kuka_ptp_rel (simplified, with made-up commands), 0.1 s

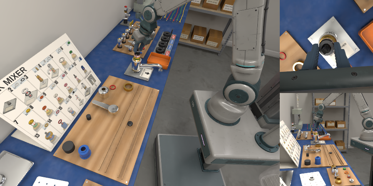R joints 35 20 -3 110 0 33 16, 473 -320 154, 22 -19 -96, -80 -60 -6, 29. Torso joints 531. Camera 499 431 641, -6 -66 -75, -100 -1 9

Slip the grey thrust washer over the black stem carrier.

PTP_REL {A1 0.08, A2 0.27, A3 0.02, A4 0.05, A5 0.06, A6 -0.31, A7 -0.10}
GRIP(23.1)
